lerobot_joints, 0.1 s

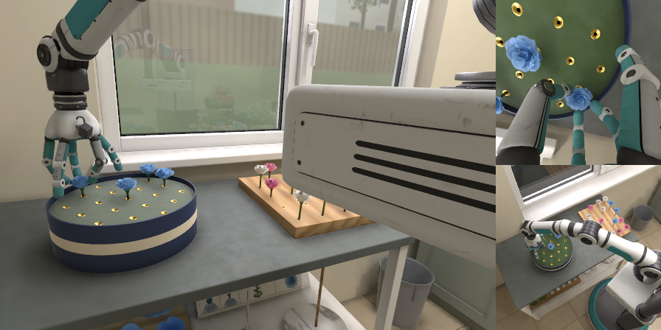R joints -24 67 53 -1 59 -16, 714 288 133, 1 -1 -100, 77 64 0, 39, tips 0 -26 147, 89 -29 145, 17 23 147, -16 23 147, -89 -29 145. Torso joints 767. Base. Camera 8 370 347, 76 -59 -28, -61 -79 3
{"j1.pos": -23.9, "j2.pos": 67.2, "j3.pos": 52.9, "j4.pos": -0.5, "j5.pos": 59.5, "j6.pos": -15.8, "grip.pos": 25, "thumb_x.pos": 0.0, "thumb_y.pos": -26.4, "thumb_z.pos": 147.2, "index_x.pos": 89.2, "index_y.pos": -28.6, "index_z.pos": 144.8, "middle_x.pos": 16.8, "middle_y.pos": 23.1, "middle_z.pos": 147.2, "ring_x.pos": -16.0, "ring_y.pos": 22.8, "ring_z.pos": 146.8, "little_x.pos": -89.4, "little_y.pos": -29.3, "little_z.pos": 145.0, "t1.pos": 766.6, "forward.pos": 0.0, "left.pos": 0.0, "turn_left.pos": 0.0}

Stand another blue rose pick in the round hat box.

{"j1.pos": -23.9, "j2.pos": 67.2, "j3.pos": 52.8, "j4.pos": -0.6, "j5.pos": 59.5, "j6.pos": -15.8, "grip.pos": 27, "thumb_x.pos": 0.0, "thumb_y.pos": -27.8, "thumb_z.pos": 147.2, "index_x.pos": 89.8, "index_y.pos": -29.0, "index_z.pos": 145.2, "middle_x.pos": 17.9, "middle_y.pos": 24.3, "middle_z.pos": 147.2, "ring_x.pos": -16.9, "ring_y.pos": 23.1, "ring_z.pos": 146.9, "little_x.pos": -89.5, "little_y.pos": -29.4, "little_z.pos": 144.9, "t1.pos": 766.5, "forward.pos": 0.0, "left.pos": 0.0, "turn_left.pos": 0.0}
